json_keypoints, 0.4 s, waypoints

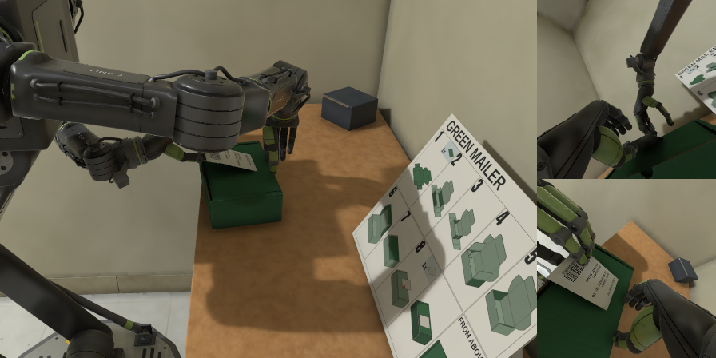R 478 60 890, -1 -14 -99, 3 99 -14, 52, tips 15 14 124, 21 80 126, 4 81 126, -12 80 122, -28 82 109. L 348 81 919, 88 16 -44, -43 -14 -89, 24, tips 15 -27 124, 21 -66 125, 4 -65 125, -13 -66 122, -27 -68 109. Base. Camera 365 -867 1422, 10 85 -52, 99 -10 2
{"right": {"points": [479.4, 77.2, 1009.0, 477.5, 24.4, 895.4, 479.3, 95.7, 885.1], "thumb": [15.1, 13.6, 123.8], "index": [20.9, 80.4, 125.6], "middle": [3.6, 80.8, 125.7], "ring": [-12.3, 80.4, 121.8], "little": [-27.8, 82.4, 109.0]}, "left": {"points": [242.3, 62.2, 972.1, 339.0, 77.9, 899.4, 357.5, 83.9, 938.3], "thumb": [15.3, -27.1, 123.9], "index": [20.7, -66.0, 125.4], "middle": [4.3, -65.2, 124.9], "ring": [-12.5, -66.3, 121.8], "little": [-27.0, -67.7, 108.9]}, "base": [0.0, 0.0, 0.000]}

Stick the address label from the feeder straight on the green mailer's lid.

{"right": {"points": [479.7, 76.8, 1004.0, 477.8, 21.5, 891.3, 479.8, 94.4, 879.7], "thumb": [15.4, 14.3, 123.8], "index": [20.8, 83.6, 125.3], "middle": [3.7, 81.2, 125.7], "ring": [-12.2, 80.6, 121.8], "little": [-27.8, 82.5, 109.0]}, "left": {"points": [244.0, 62.3, 972.5, 340.9, 78.0, 900.1, 359.0, 84.0, 938.4], "thumb": [15.2, -27.6, 123.9], "index": [20.7, -66.2, 125.5], "middle": [4.4, -65.3, 124.9], "ring": [-12.5, -66.4, 121.8], "little": [-26.9, -67.2, 109.6]}, "base": [0.1, 0.1, 0.000]}
